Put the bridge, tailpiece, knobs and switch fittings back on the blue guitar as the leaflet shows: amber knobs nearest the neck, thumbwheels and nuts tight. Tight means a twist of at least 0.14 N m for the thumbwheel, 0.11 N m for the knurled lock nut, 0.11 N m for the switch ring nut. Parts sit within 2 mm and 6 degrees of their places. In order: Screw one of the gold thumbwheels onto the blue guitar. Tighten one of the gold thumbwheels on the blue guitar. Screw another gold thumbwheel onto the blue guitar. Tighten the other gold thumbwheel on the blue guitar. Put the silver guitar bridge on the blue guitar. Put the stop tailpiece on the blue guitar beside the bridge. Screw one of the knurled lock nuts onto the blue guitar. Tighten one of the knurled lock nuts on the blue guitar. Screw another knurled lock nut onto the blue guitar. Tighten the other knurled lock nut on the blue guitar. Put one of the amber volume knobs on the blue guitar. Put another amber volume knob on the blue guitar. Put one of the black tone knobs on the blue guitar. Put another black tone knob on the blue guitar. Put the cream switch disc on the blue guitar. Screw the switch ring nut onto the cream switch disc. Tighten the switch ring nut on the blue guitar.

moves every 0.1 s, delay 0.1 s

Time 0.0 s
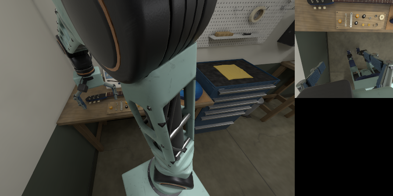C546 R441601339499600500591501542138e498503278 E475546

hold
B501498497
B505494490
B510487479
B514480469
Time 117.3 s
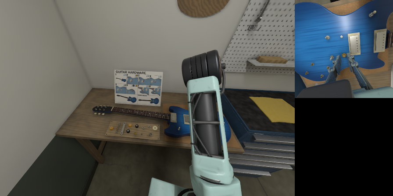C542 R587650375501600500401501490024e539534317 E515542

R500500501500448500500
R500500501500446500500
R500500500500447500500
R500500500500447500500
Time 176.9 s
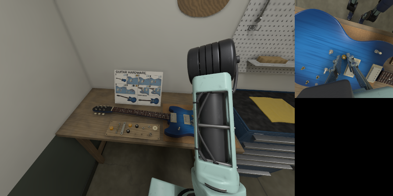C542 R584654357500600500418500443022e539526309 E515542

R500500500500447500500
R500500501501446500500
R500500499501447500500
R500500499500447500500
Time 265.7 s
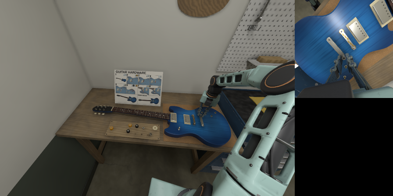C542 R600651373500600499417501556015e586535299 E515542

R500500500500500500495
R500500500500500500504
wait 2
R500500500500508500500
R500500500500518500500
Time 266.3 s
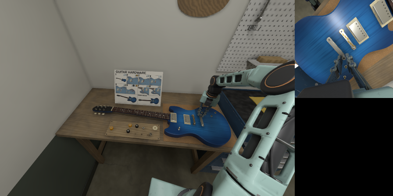C542 R600651373500600499420501560015e586535299 E515542

R500500500500531500500
R499500499500543500500
R499500499500549500500
R500500500500550500500
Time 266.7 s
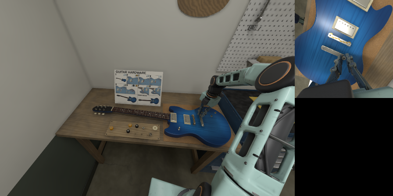C542 R600651373500600500467500594015e581533301 E515542

R500500500499549500500e482496509
R500500500499550500500
R500500500500550499500
R500500499500550499500
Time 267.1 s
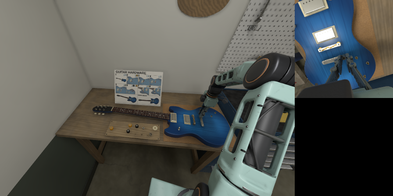C542 R600651373499600500540500592015e574532304 E515542

R500500499500550500500
R500500500500549500500
R500500500499549500500
R500500500499549500500
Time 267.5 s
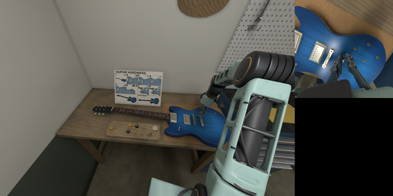C542 R600651373499600500592501540015e568532307 E515542

R500500500500550500500
R500500500500550500500
R500500500500549500500
R500500500500550499500
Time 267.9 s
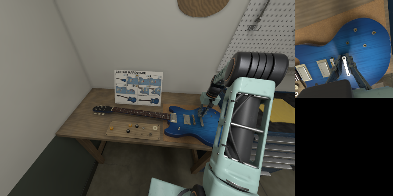C542 R599651373499600501594501466015e563532310 E515542

R500500500500550499500
R500500500500550500500
R500499500500550500500
R500499500500550500500
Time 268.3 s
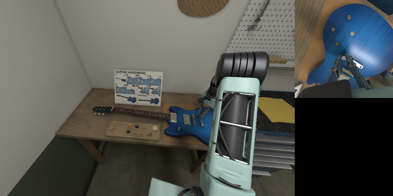C542 R599651373500600501546501411015e557533313 E515542

R500499500500551500500
R500499500500549500500
R500499499500549499500
R500499499500550499500
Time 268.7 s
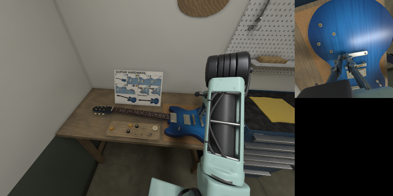C542 R599651373501600501472501404015e551535316 E515542

R501500500500550500500
R501500500500550500500
R501500500500550500500
R500500500500550499500e483510508
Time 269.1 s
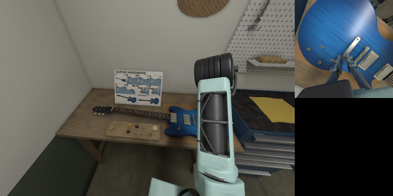C542 R600651373501600500414501449015e546538319 E515542

R500500500499550499500
R500499500499548500500
R500499500500536500500
R500499500500523499500
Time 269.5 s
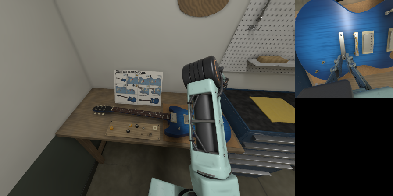C542 R600651373500600499401500514015e540541322 E515542

R500499500500512499500
hold
hold
hold
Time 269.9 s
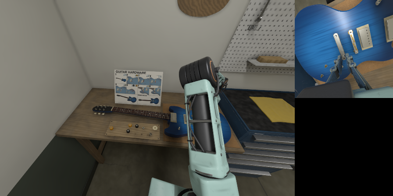C542 R600651373501600499403501524015e539542322 E515542

hold
hold
R500498500
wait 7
R500498500500500500514
R500498500500500500507
hold
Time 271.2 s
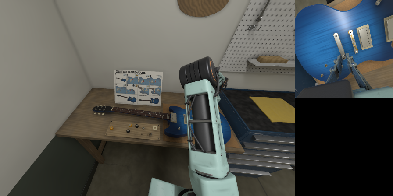C542 R600650373501600499403501524022e539542322 E515542

hold
R500501499500496500500
R500500499500489500500
R500500500500477500500
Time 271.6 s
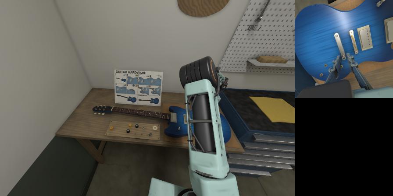C542 R600650373501600499401501517022e540541322 E515542

R500500500500461500500
R500500499500451500500
R500499499500447500500
R500500500500446500500
